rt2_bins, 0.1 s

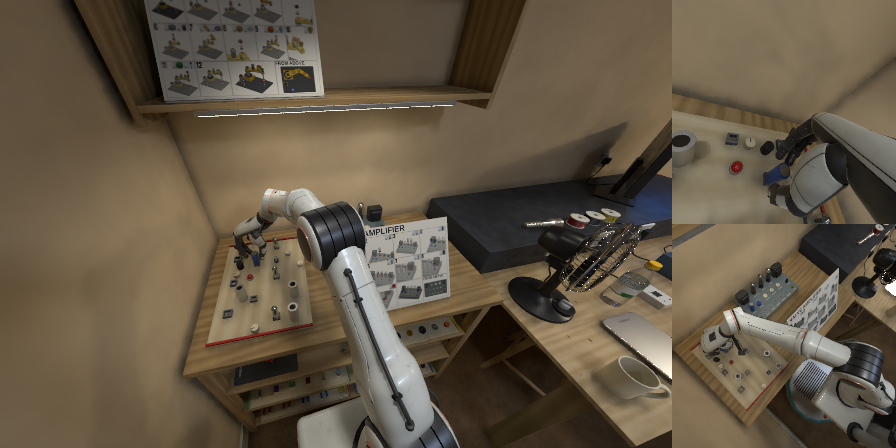R 742 280 893, 0 0 -100, 55 84 0, 42, tips 22 34 177, 34 98 178, 9 98 177, -14 57 94, -30 55 85. Base. Camera 26 134 1545, 77 -21 -61, -27 -96 0

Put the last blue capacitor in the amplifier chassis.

0 128 128 128 128 128 128 195 128 128 128 128 127 128 128 128 128 128 128 128 128 128 128 128 128 128
